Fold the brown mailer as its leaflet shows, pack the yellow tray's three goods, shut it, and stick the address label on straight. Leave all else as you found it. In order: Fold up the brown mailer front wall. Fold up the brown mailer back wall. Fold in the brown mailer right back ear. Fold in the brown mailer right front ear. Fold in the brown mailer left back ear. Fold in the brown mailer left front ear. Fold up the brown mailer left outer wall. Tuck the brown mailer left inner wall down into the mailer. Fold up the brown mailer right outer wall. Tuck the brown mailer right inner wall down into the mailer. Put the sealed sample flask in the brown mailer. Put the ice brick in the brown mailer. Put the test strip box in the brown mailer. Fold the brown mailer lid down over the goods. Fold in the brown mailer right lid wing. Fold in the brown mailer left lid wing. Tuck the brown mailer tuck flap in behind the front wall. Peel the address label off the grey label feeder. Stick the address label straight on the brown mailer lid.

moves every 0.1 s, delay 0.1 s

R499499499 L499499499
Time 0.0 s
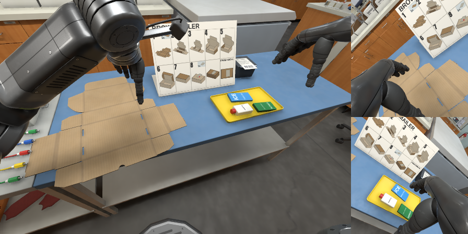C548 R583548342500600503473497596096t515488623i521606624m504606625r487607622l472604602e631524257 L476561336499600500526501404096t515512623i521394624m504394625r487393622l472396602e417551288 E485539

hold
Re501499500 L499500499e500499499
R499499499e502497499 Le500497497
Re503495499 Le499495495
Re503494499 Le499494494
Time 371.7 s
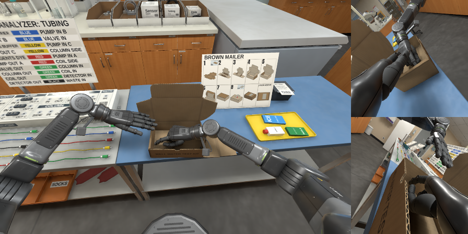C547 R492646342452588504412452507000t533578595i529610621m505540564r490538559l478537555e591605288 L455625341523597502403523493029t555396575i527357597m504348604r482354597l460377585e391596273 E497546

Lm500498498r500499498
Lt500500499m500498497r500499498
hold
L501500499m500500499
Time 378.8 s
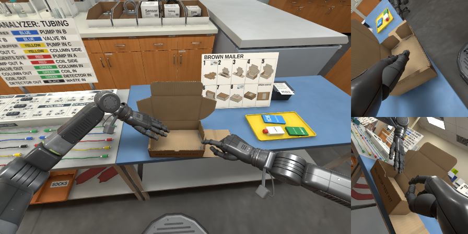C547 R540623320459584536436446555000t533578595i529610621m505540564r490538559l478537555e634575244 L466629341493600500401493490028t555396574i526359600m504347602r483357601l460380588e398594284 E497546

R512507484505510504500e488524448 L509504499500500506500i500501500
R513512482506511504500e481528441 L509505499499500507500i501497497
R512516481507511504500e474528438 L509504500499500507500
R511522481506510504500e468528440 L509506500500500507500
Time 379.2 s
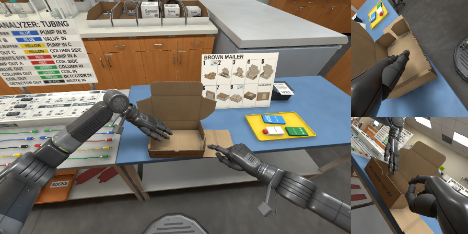C547 R544626314460579546447439559000t533578595i529610621m505540564r490538559l478537555e630583225 L469631341484599499402484490028t555396574i526361602m504347602r483358601l460379588e402594287 E497546

R509526481507510504500e463527444 L509509500500500505500i500500499
R508527483507510504500e460524451 L508512500500500504500i500500499
R506528482506510505500e459520456 L507513500500500504500i500500499
R505528483505509505500e459516463 L506513500500500504500i500497496
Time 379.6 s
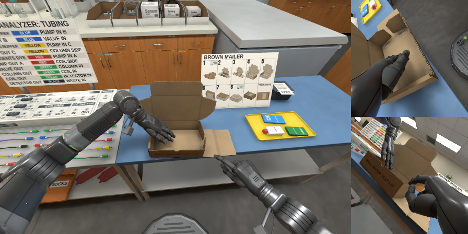C547 R549636307464571560461430559000t533578595i529610621m505540564r490538559l478537555e612595199 L473635341476597498403476490028t555396574i526360601m504347602r483358601l460379588e407595291 E497546

R505529483506509504500e460515468 L506514501499500504500
R504522488505507503500 L504510501
R502512494 L501506501
R500502499 L500501501
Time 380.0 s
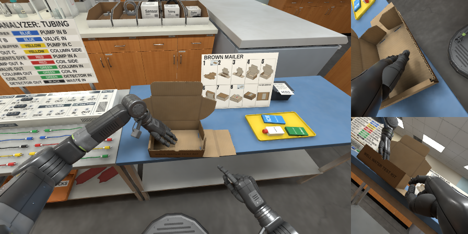C547 R551646301467565569471424558000t533578595i529610621m505540564r490538559l478537555e600599190 L475640341471596497405471490028t555396574i526360601m504347602r483358601l460379588e410596292 E497546

hold
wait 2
Ll500501501
R499499502 L499500501l500498497
R499499503
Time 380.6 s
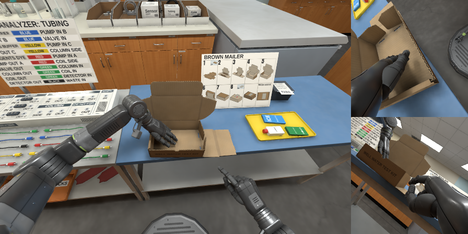C547 R551646301467565569471424558000t533578595i529610621m505540564r490538559l478537555e600599190 L475640341472596497405472490028t555396574i526360601m504347602r483358601l461380589e410596292 E497546

L499500502
hold
hold
hold
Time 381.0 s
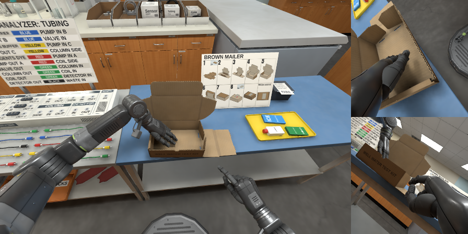C547 R551646301467565569471424558000t533578595i529610621m505540564r490538559l478537555e600600190 L475640341472596497405472490028t555396574i526360601m504347602r483358601l461379588e410596292 E497546

hold
L500502501
L500504501
L500505500
L499504500
L499504500
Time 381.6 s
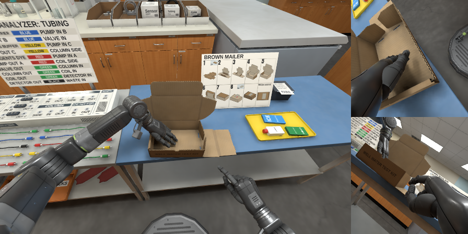C547 R551646301467565569471424558000t533578595i529610621m505540564r490538559l478537555e600600190 L475642341472596497405472490028t555396574i526360601m504347602r483358601l461379588e410596291 E497546

L499504500
L500505500
L500505500
L499506501m500501501
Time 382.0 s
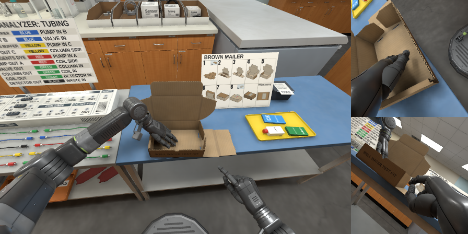C547 R551646301467565569471424558000t533578595i529610621m505540564r490538559l478537555e600600190 L475643341472596498404472490029t555396574i526359601m504346601r483358601l461379588e410597291 E497546

L499506501
L500500501500500500500
L500499500500500501500m500502503
L500499501499500502500m500502503
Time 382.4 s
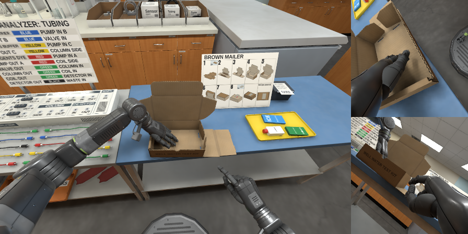C547 R551646302467565569471424558000t533578595i529610621m505540564r490538559l478537555e600600191 L475643341474597498404474490029t555396574i526359601m504346601r483358601l461379588e410597290 E497546

Lm500502503l500501501
Li500501500l499498497
Li500497496
hold
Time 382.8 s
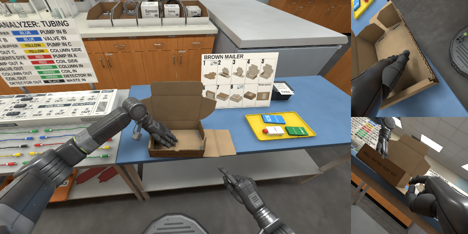C547 R551646302467565569471424558000t533578595i529610621m505540564r490538559l478537555e600600190 L475643341473596498404473490028t555396574i526361603m505346602r483358601l461380589e410597291 E497546

Rt500498503i499499501m500500502 Li501495494
Rt499483517i497499502m500498514r500499503l500499501
Rt494457530i494497503m499513544r500498527l502496516 Ll500498497
Rt489432527i493496502m499547557r498530559l500508542 Li500501500
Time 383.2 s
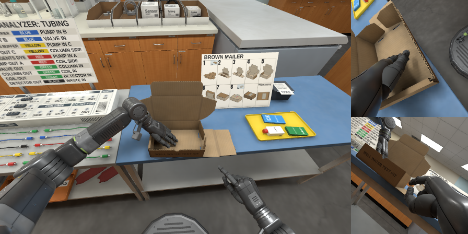C547 R551646302467565569471424558000t531562611i526610623m506538581r490535566l479535559e600600190 L475643341473596498404473490029t555396574i527359600m505346602r483358601l460379588e410597291 E497546

Rt487435514m499558544r496562558l495544551
Rt487449500m499547518r498563534l492566532 Li500497496
Rm500524502l495558505 Lm499502502
Rt496487497m500514500r501518498l498526495
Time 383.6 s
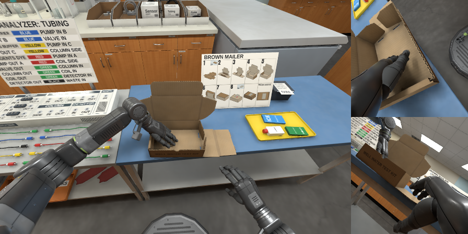C547 R551646302467565569471424558093t516493624i521603625m504597625r487596624l472594607e600600190 L475643341473596498404473490028t555396574i526360601m505346602r483358601l461380588e410597291 E497546

Ri500503499m500509500r500511498l500510495 Lm499502501
hold
Li500501500
R499502501l500502499 L499501500500500502500i500497496m499503503
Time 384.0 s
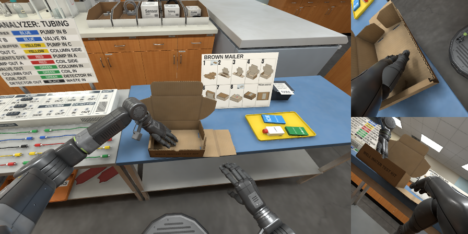C547 R551646301467565569471424558096t515488623i521605624m504606626r488607622l472603603e600600190 L475643341473596498404473490028t555396574i526359601m504346601r483358601l461380588e410597291 E497546

R498505502501501500500 L499501499m499501501
R498510505502502501500 L500501498
R497515507502503501500 L499502497m500501501
R497518507503503501500 L499502496i501497496
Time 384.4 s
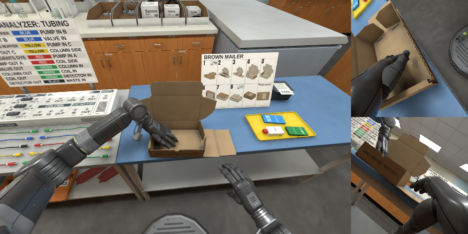C547 R551649303468563571473422557096t515488623i521605624m504606626r488607622l472605602e597603191 L476643341472596498404472490029t555396574i526359600m502346600r483358601l461380588e410597291 E497546

R497519507503503501500 L499502496i500501500m502501502
R498518507503503501500 L500502495i501497496m503503505
R497518508503503501500 L500502495m504504505
R497519508503503501500 L500502495m504504505
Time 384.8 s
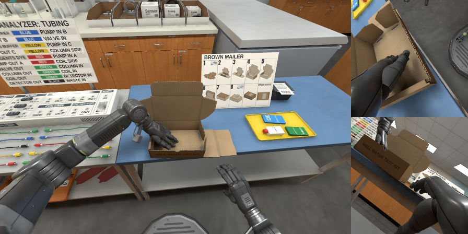C547 R550657306470559575477419554096t515488623i521605624m504606626r488607622l472605602e590609193 L476643339473596498404473490029t555396574i526360601m502345600r483358601l461379588e409598290 E497546

R498519508503503501500 L499503495m505505505
R498518509503503501500 L498503494
R497518509503503502500 L498503494i500501500m505505506
R496516507 L498502495i500497496
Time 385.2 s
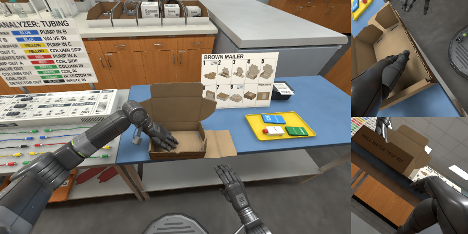C547 R549664309472555579481417552096t515488623i521605624m504606626r488607622l472605602e584615197 L476643337473596498404473489028t555396574i527360601m504346600r483358601l461379588e408598289 E497546

R497513505501502501500 L499502496i500497496
R498507504
R499503502501501500500 Lm504506506
R500500501
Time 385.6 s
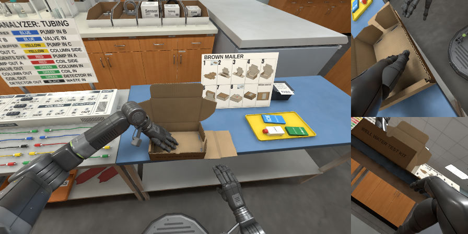C547 R548668310473554580483416551096t515488623i521605624m504606626r488607622l472605602e581618199 L476643336473596498404473489028t555396574i526360601m504346601r483358601l461379588e408598288 E497546

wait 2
L499503499m503505506l500501501
L499504499l499498497
L499505499
L499507500
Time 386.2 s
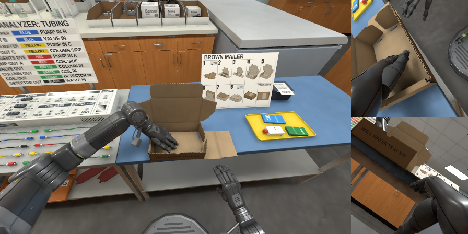C547 R548668310473553580483415550096t515488623i521605624m504606626r488607622l472605602e581618199 L476643336474596499404474489028t555396574i526360601m505346601r483357601l461380589e408598288 E497546

L499508500
R500500501 L499509500m502506506
L499510500l500498497
L500511500m501507507
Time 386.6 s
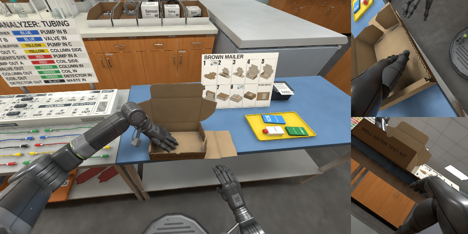C547 R549668311473553580482415550096t515488623i521605624m504606626r488607622l472605602e581618200 L476644337475597499404475489029t555396574i526360601m506346601r483357601l460379588e408599288 E497546

L500512500m500507508
L500512499
L500500501500500500500
Li500497495m498508509
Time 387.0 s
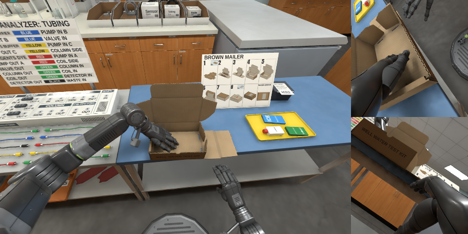C547 R549668311473553580482415550096t515488623i521605624m504606626r488607622l472605602e581618200 L476645338477597500403477489029t555396574i526359601m507345600r483357601l461380588e408599288 E497546

Li500501500
Li500497496
Lm497504504
hold
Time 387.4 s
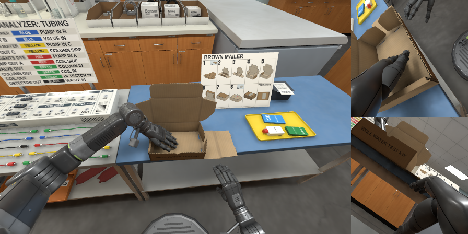C547 R548668311473553580483415550096t515488623i521605624m504606626r488607622l472605602e581618199 L476644337479598500403479489026t555396574i526360602m506349605r483357601l461380588e407599287 E497546

Lm497503503
L499505501i501497496
L499508501i500501500m497502502
L498510501i501497496m497502501
L498511501m497502502
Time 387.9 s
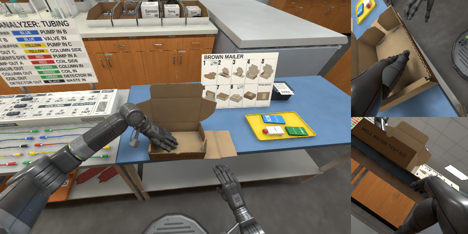C547 R548668311473553580482415550096t515488623i521605624m504606626r488607622l472605602e581618200 L477645338479598501403479490027t555396574i526361602m505348603r483357600l461380588e407600287 E497546

L498512501m498503503
L499512501m498504505
Li500497496
L499510500i500497496m498505506
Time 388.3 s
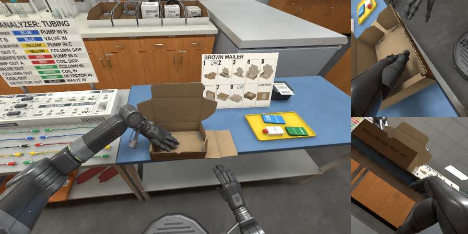C547 R549668311473553580482415550096t515488623i521605624m504606626r488607622l472605602e581618200 L477646338481598501402482490030t555396574i527358599m504344599r483357600l461379588e407600286 E497546

Li500498496m498506507r499498497
Li500498495m498507508
Lr499498496
Lm498508509r499498496
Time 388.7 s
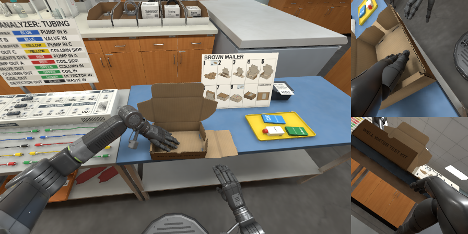C547 R549668311473553580482415550096t515488623i521605624m504606626r488607622l472605602e581618200 L477646338482598501402482490031t555396574i526357597m504344598r483357600l461379588e406601286 E497546

Li500499500r499498495
Li500500502m498508510
Lm498509510
R500500503 Lm498510512r500499500
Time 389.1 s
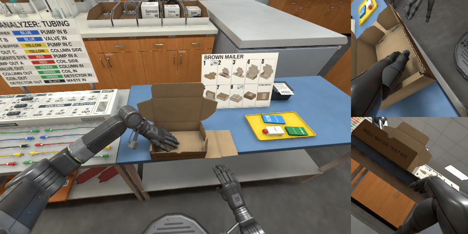C547 R549668311473553580482415550096t515488623i521605624m504606626r488607622l472605602e581618200 L476647338482598501402482489032t555396574i527356596m503343597r482355596l461379588e406601286 E497546

R499500506500502500500 Lm499512514r500500502
R498500510500504500500 Lm499513514
R497499514500506500500
R496497516499508500500 Lm500513513l500501501
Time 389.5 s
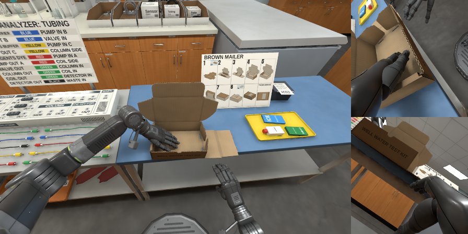C547 R548668313475553581484415550096t515488623i521605624m504606626r488607622l472605602e579619200 L477646338482598502402482489031t555396574i526356597m503343598r482355597l461379588e406601286 E497546

R496494515499510500500 Lm500513513l499498497
R497490511499509500500
R499486506500505500500 Lm500514514
R502483503
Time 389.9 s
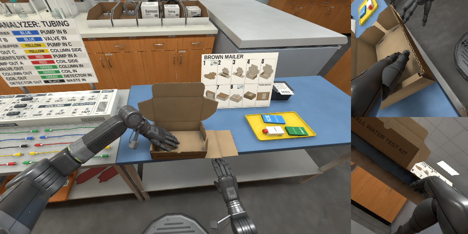C547 R547666318484554583490416553096t515488623i521605624m504606626r488607622l472605602e570621200 L477646338482598502402483489031t555396574i526356597m503344599r482355597l460380589e406601286 E497546

R505482502 Lm501514515
R506483504499499500500 Lm501515515l500498497
R505483506499497500500 Lm501515516
R504482509498496500500m499504499 Lm501516516
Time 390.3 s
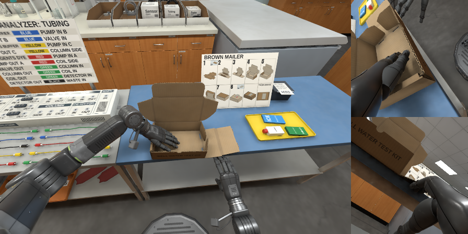C547 R549659319485554582490416553096t515488623i521605624m504603626r488607622l472605602e572620198 L477646338482598502402483489031t555396574i526356597m503344599r482355597l460379588e407601286 E497546

R503482510497495499500m499505499 Lm502517516
R501482511495494499500m499506498 Lm503517517
R500483510495493499500m500507498
R498484510495493498500 Lm504518517
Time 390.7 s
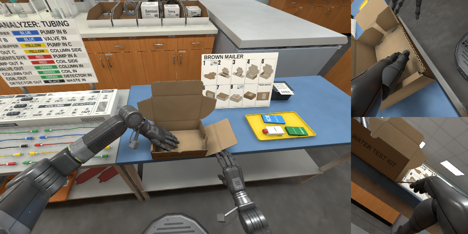C547 R549652322479558579485419556096t515488623i521605624m503605626r488607622l472605602e582618201 L477646338482598502402483489031t555396574i526356597m502345600r482355597l461380588e406601286 E497546

R495484509495493498500m501504499 Lm505517516
R492484509495493498500
R491485509494493498500i501503499m500498501 Lm505518516
R490486510493493497500m500497501 Lm505518517
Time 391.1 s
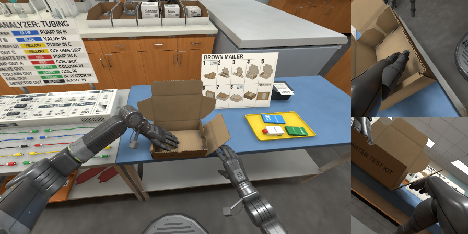C547 R547646325474564572478423560096t515488623i520604625m504610624r488607622l472605602e593616207 L477646338482598502402483488030t555396574i526356597m502345601r482355597l461380588e406601285 E497546

R489486510493493497500i501504499 Lm506519517
R488486510492493497500
R489486510492492496500m500499500
R491487510492493496500i502504499 Lm506519517
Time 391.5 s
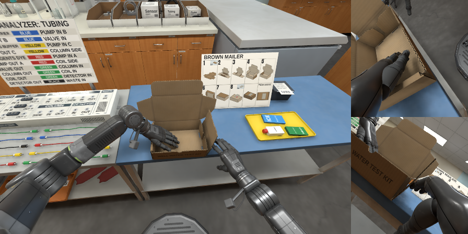C547 R543641328470572563469431565096t515488623i520605624m504607625r488607622l472605602e604613217 L477646338482598502402483488030t555396574i526356597m503346601r482355597l461380588e406601285 E497546

R495489508493494496500
R496492505495496498500 Lm506519517
Ri503504499
Ri504505498
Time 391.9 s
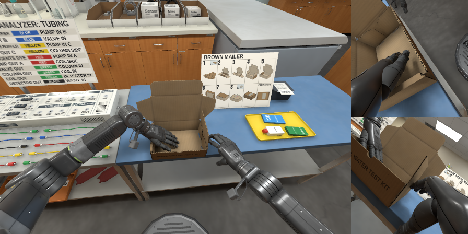C547 R541638330469578554462438568096t515488623i519604625m504606625r488607622l472605602e610610225 L477646338483598502402483488030t555396574i526356597m504347602r482355597l461379588e406601285 E497546

Ri504506498
Ri505506498
Ri505506498
R498499501500499499500i505506498
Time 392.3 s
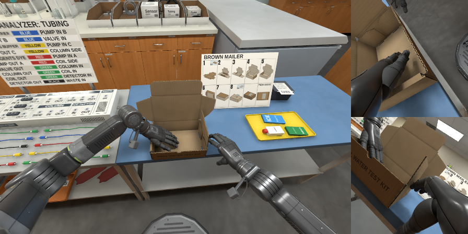C547 R541638330469578554462438568096t515488623i520605624m504606625r488607622l472605602e610610225 L477646338483598502402483488030t555396574i526356597m505347602r482355597l461379588e406601285 E497546

R499497503500498499500i505506498 Lm505518516
R500494504499497499500
R501489506498496499500i505507497
R502486507498496498500
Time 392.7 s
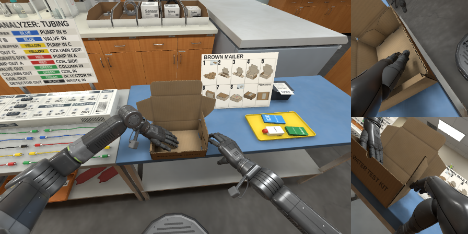C547 R542637331469579553460438568096t515488623i521605625m504606625r488607622l472605602e612608227 L477646338483599502402483488029t555396574i526356597m505347602r482355597l461379588e406601285 E497546

R502483507498495498500
R502483506498495498500 Lm505517515
R501483504497496498500 Lm504517515
R501483502497497498500i501506498
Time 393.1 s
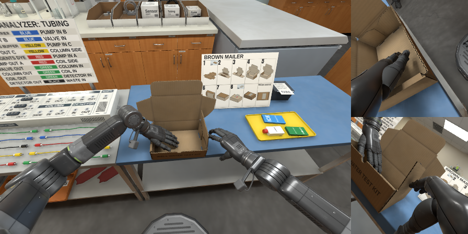C547 R543630333468581548455442568096t515488623i524606624m504606625r488607622l472605602e621599236 L477646338483599502402483488030t555396574i526356597m505347602r482355597l461379588e406601285 E497546

R501482502498497498500i500505498 L496510497l500501500
R500482502498497498500i499504498
R498483503497496498500i498501500 Ll499498497
R495484503497495498500i498500500 Ll499496495
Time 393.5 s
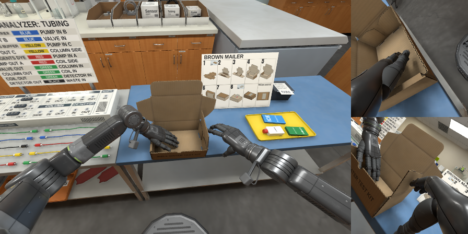C547 R544624333469584544450446568096t515488623i523610622m504606625r488607622l472605602e626592242 L477646338483599502402483488030t555396574i526356597m505347602r482355597l461382591e406601285 E497546

R491487502497495498500i499498501
R487490502497495497500i499498501 Lm504516515
R484494502496494497500i500498501
R482498502496492496500
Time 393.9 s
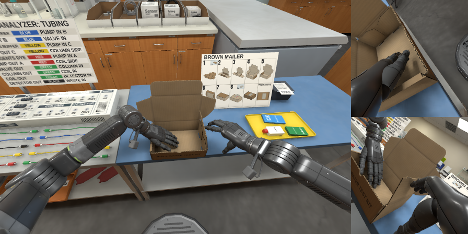C547 R540619333469587539444450566096t515488623i521608623m504606625r488607622l472605602e627588250 L477646338483598502402483488030t555396574i526356597m505347602r482355597l461380589e406601285 E497546

R483503502496492496500i501499500
R484506502495491496500i501499500 Lm503516515
R486508503495490495500
R488509504495489495500i502499501
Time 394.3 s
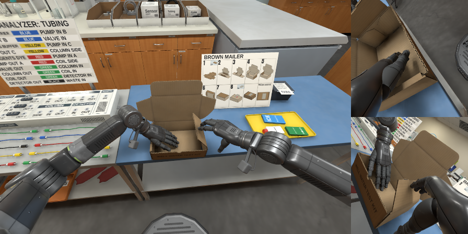C547 R534621333470590530434457562096t515488623i520606624m504606625r488607622l472605602e625588259 L477646338483598502402483488030t555396574i526356597m505347602r482355597l460380589e406601285 E497546

R492509505496490495500 Lm503516514
R495507504497492496500 Lm503515514
Ri502499500 Lm503516514
R498501501
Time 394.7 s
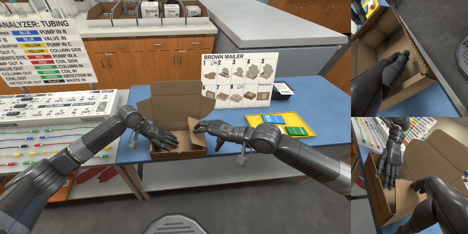C547 R532624335472593522425464556096t515488623i521606624m504606625r488607622l472605602e624588264 L477646338483599502402483488030t555396574i526356597m505347602r482355597l460380588e406601285 E497546

hold
Ri501498500
Ri501496501
R499501501499498499500i501493502r500499500
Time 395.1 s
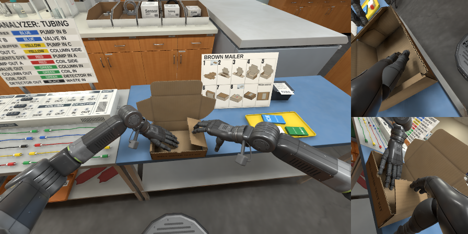C547 R531624335472593522425464555096t515488623i521606623m504606625r488607622l472605602e624588264 L477646338483599502402483488030t555396574i526356597m505347602r482355597l460379588e406601285 E497546

R498503502498496498500i501491503
R498505503498495496500t500501500i500489503m500499500r500499500l500499501
R498506504497494496500i500489503
R498506504497493496500i499491502m500499500
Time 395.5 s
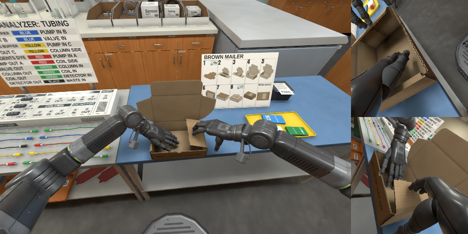C547 R531626335474595518420468552096t515489623i522598626m504606625r488606622l472604603e623588267 L477646338483598502402483488030t555396574i526356597m504347602r482355597l460379588e406601285 E497546

R498506504497492496500t500501500i499493501m500498500r500498500 Lm503515514
R498506504498493495500i499495501l500499500
R498505504498493495500r500499500
R498505504497493495500i500496501
